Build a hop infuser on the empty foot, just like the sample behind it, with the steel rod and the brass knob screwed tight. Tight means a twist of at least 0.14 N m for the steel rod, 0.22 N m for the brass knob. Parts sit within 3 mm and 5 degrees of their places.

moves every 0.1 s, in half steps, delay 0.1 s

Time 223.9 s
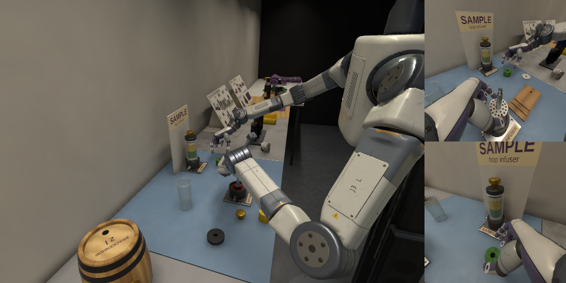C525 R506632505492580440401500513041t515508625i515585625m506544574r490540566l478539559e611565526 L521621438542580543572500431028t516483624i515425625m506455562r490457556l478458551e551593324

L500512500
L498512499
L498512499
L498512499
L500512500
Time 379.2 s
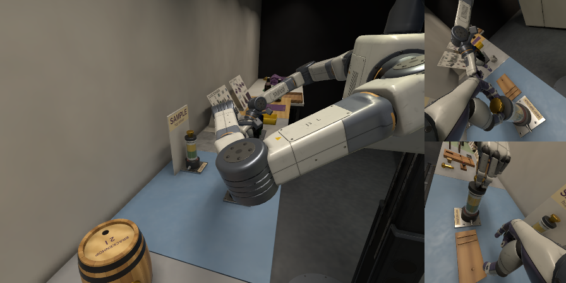C525 R535619484508598484414499450041t515508625i515585626m506543574r490540566l479539560e621542537 L522601438499600500447500415029t515475624i523431625m506431625r490457556l478458551e515555338

L500500500500574500500
L500500500500574500500
L500500500500574500500e494486566
L500500500500574500500
L500500500500574500500
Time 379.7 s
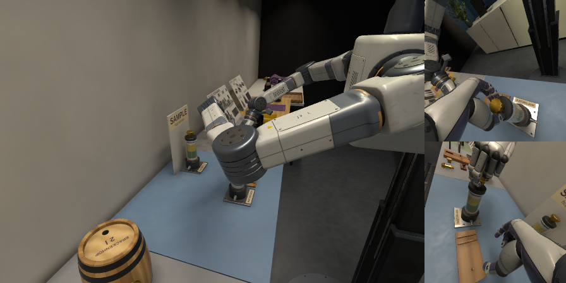C525 R535619484508598484414499450041t515508625i515585626m506543574r490540566l479539560e621543537 L522602438500600501406500466029t515475624i523431625m506431625r490457556l478458551e513553354

L500500503500572500500
L500500503499574502500
L500500500499574502500
L500500500500564500500e505472556
L499500502500550500500e501464543
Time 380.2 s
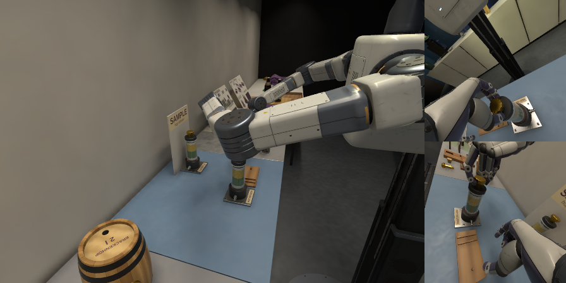C525 R535619484508598484414499450041t515508625i515585626m506543574r490540566l479539560e621543537 L522602439501600501404500528029t515475624i523431625m506431625r490457556l478458551e515549371

L499498502499534502500
hold
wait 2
Lt500494499i500503500m500503499
Lt500501500i500501500m500501500
Lt500502500i500498500m500498500
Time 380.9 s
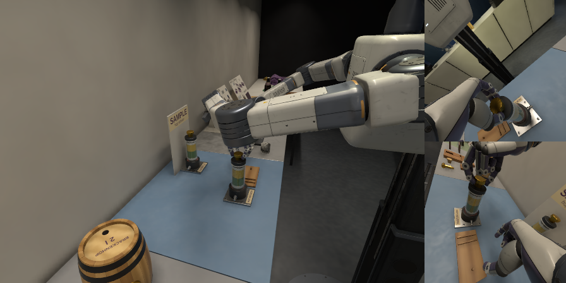C525 R535619484508598484414499450041t515508625i515585626m506543574r490540566l479539560e621543537 L522601439500600500409500542031t515476624i524430626m506430626r490457556l478458551e515546375

Lt500504500i500496500m500496500
Lt500508500i500492500m500492500r500501502l500501501
Lr500503503l501503503
Li500497500r500502506l500501504
Lt500501500r500501504l500501503
L501502498500490500500r500500503l501501506
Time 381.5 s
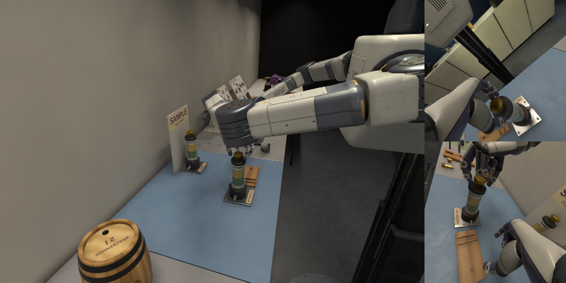C525 R535619484508598484414499450041t515508625i515585626m506543574r490540566l479539560e621543537 L522601439500600500409500542047t515484624i524422626m506422626r490460560l478460554e515546375

L501502498500470500500r500500502e492502475
L500502497501444498500r500500502
L500500497501420498500r500500502
L498500496500406500500r500500502e487516410
L500498497500400500500r500500502
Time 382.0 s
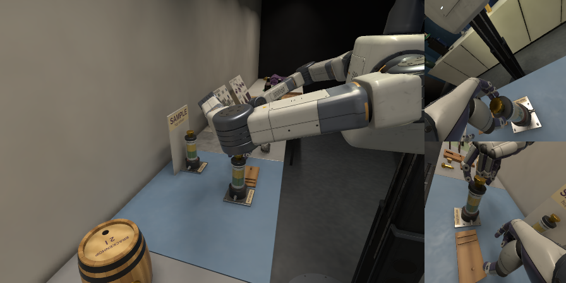C525 R535619484508598484414499450041t515508625i515585626m506543574r490540566l479539560e621543537 L522602439500600500400500499046t515484624i524422626m506422626r490460564l479461559e512548361

L501498498501398498500r500500502
L501498498503396500500
L501498498502398501500e503496410
L501498498502400501500
L503498500503404500500
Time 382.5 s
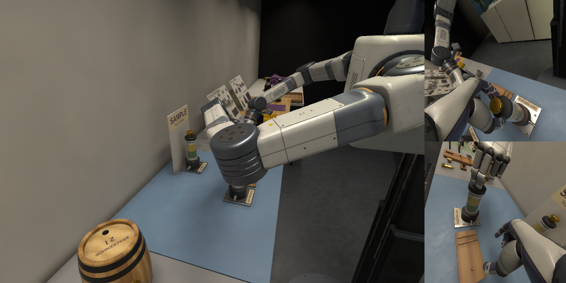C525 R535619484508598484414499450041t515508625i515585626m506543574r490540566l479539560e621542537 L522601438499600499439499421046t515484624i524422626m506422626r490460566l479461559e512549339

L504500501503408500500e517534452
L504498501501408498500e535578472
L502500501500404500500e537586490
L499500502500400500500
L500500503500398503500
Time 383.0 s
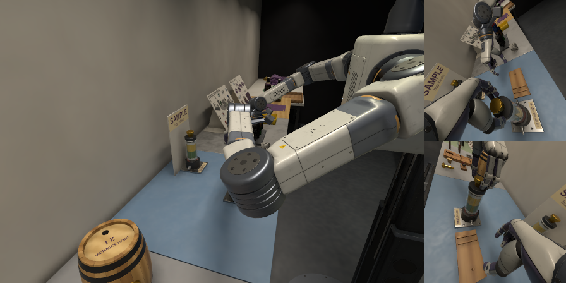C525 R535619484508598484414499450041t515508625i515585626m506543574r490540566l479539560e621543537 L523601438500600500518500402046t515484624i524422626m506422626r490460566l479461559e519563333

L500498503500402503500
L500498503500422503500
L500500500499444502500
L500500500497472500500
hold
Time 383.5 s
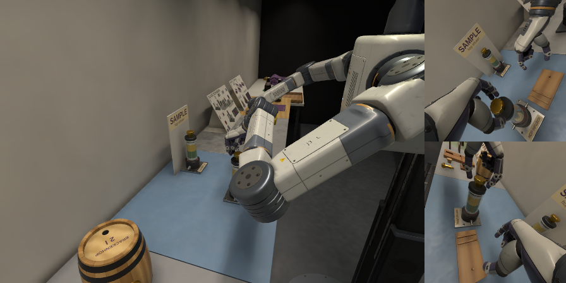C525 R535619484508598484414499450041t515508625i515585626m506543574r490540566l479539560e621543537 L523601439500600500576500435046t515484624i524422626m506422626r490460566l479461559e523572343

L498500499500498500500
Lt500492500i500509500m500509500
Lt500497500i500502500m500502499
L502500501t500499500i500503499m500502499
Lt500496500i500507500m500506500
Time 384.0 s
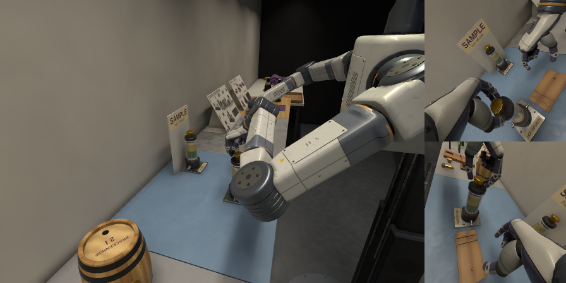C525 R535619484508598484414499450041t515508625i515585626m506543574r490540566l479539560e621543537 L523601438500600500577500436038t515479624i524427626m506426625r490460566l479461559e523572343

Lt500496500i500506500m500505500
Lt500495500i500505500m500505500
Lt500499500m500501500
Lt500492498i499506498m500505498r500500499l500500499
Lt501484496i499510497m500508497r500500497l500500498
Lt501480494i498512497m500510496l500500497
Lr500500497
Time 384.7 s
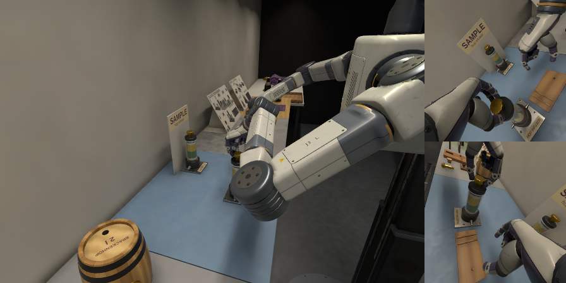C525 R535619484508598484414499450041t515508625i515585626m506543574r490540566l479539560e621543537 L523601439500600500577500436029t515476624i524432625m507431625r490460564l479461558e523572343

Lm499510497r500500497l501499497
Li499512497r500500497
Lr500500497l501499498
Lr500500497l500500498
hold
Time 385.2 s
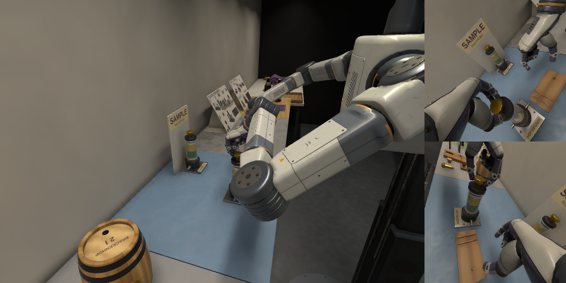C525 R535619484508598484414499450041t515508625i515585626m506543574r490540566l479539560e621543537 L523601439500600500577500436028t515475624i524432625m506432625r490460560l479460554e523572343

L501500498500512500500t502481495r500499498l500500498
L501500498500526500500
L500500497500544500500
L500502497500562500500i498512497r499499499l500499499
L500500497500570500500
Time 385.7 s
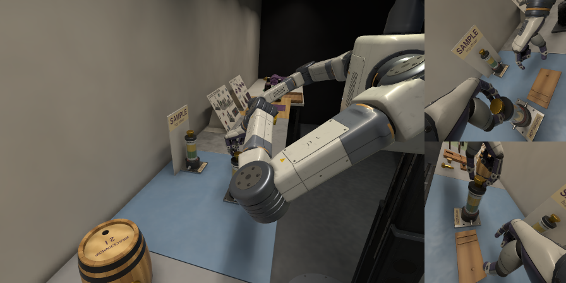C525 R535619484508598484414499450041t515508625i515585626m506543574r490540566l479539560e621543537 L523601439499600500561500421028t516475624i524432626m506432625r490459558l479460552e521568337

L500500497500574500500e482456466
L498500499500574500500r500499499l500499499
L498500499500574500500
L498500499501574498500
L498500499501574498500
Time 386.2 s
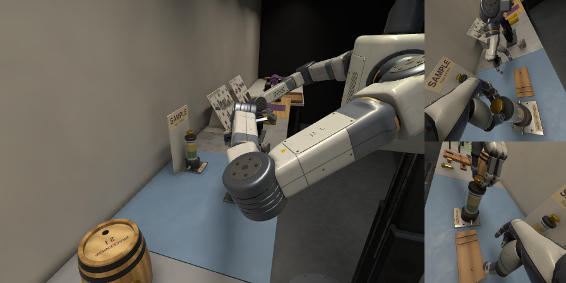C525 R535619484508598484414499450041t515508625i515585626m506543574r490540566l479539560e621543537 L523601438499600500500500400028t516475624i524432626m506432625r490458556l478458551e517558333

L498500499500574500500
L500500497500574500500
L498500499498574499500t500481495r500499499
L498500499498574499500
L498500499500574500500
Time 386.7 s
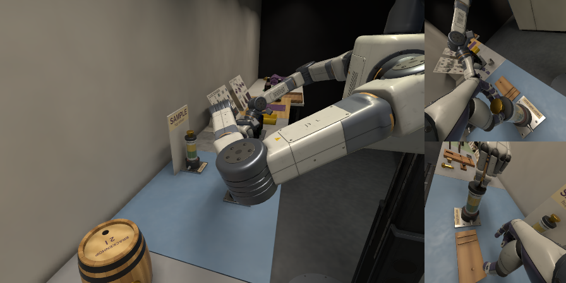C525 R535619484508598484414499450041t515508625i515585626m506543574r490540566l479539560e621543537 L523601438499600500439500421028t516475624i524432626m506432625r490457556l478458551e514556342

L498502499500574500500
L497502500500574500500
L497502500500574500500
L499502502499572502500
L499502502499574502500e502478572
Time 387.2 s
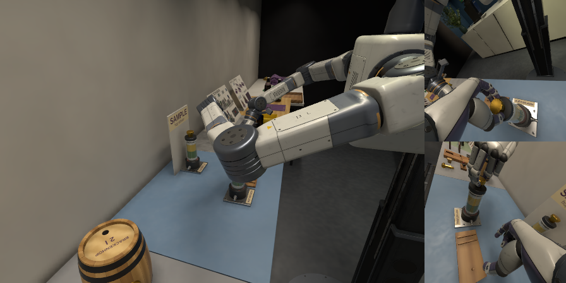C525 R535619484508598484414499450041t515508625i515585626m506543574r490540566l479539560e621543537 L522601438500600501403501474028t515475624i524432626m506432625r490457555l478458550e514554358

L499502502499574502500
L499502502500572500500e505472568
L500502503500562500500e503464555
L500502503500548500500
L499502502499530502500
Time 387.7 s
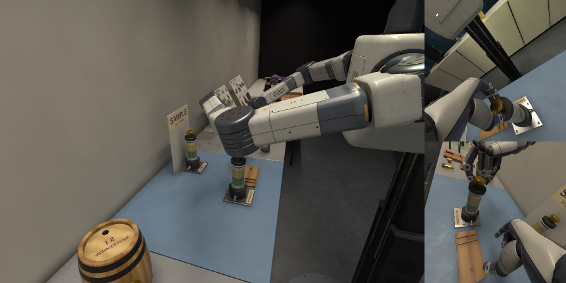C525 R535619484508598484414499450041t515508625i515585626m506543574r490540566l479539560e621543537 L522601439501600501406500534028t516475624i524432626m506432625r490457555l478458550e515547373

hold
hold
Lt498483495i498511497m501507497
Lt499492498i499505499m500503499
Lt500501500i500499500m500499500
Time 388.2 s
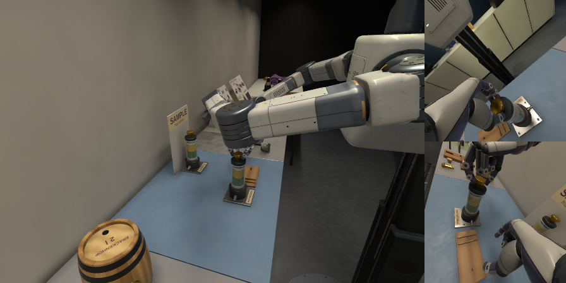C525 R535619484508598484414499450041t515508625i515585626m506543574r490540566l479539560e621543537 L522601439500600500409500542028t516475624i524432626m506432625r490457555l478458550e515546375

Lt500503500i500498500m499498500
Lt500504500i500496500m500496500
Lt499508500i500491500m500492500r500501502l500501501
L500500500t499506500m501492500r500502506l500502505
Li500496499m501495500r500501504l500502504
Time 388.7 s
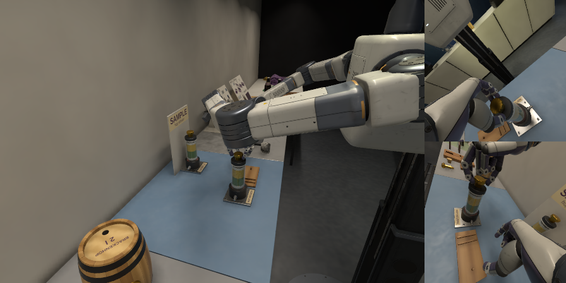C525 R535619484508598484414499450041t515508625i515585626m506543574r490540566l479539560e621543537 L522601439500600500409500542042t516482624i524424626m506425625r490458557l478459551e515546375

Lm501499500r500501507l501501506
L500500500500486500500i500501500
L500500500500466500500r500501505l501500504
L498502499500440500500l500500502e487510447
L498500496500416500500
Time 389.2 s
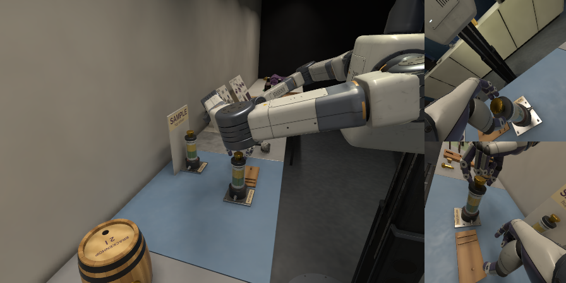C525 R535619484508598484414499450041t515508625i515585626m506543574r490540566l479539560e621543537 L522601439500600500404500527046t515484624i524422625m507422625r490460565l479461559e514548369

L498500496500402500500
L500500497503398500500e492516401
L500502497503398500500
L501500498503400500500
L501500498500400500500
